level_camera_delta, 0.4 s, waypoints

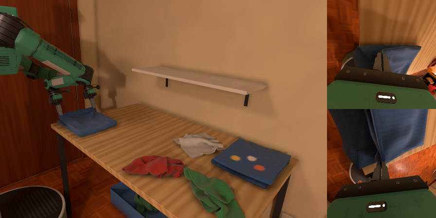R -656 512 1353, 33 89 -31, 64 -45 -62, 4. L -493 511 1530, 31 90 -31, 65 -44 -62, 4. Base. Camera 584, 1 32 95, 100 -4 0

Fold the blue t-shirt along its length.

R477523521495499495497 L477524522495500495497 B500500500
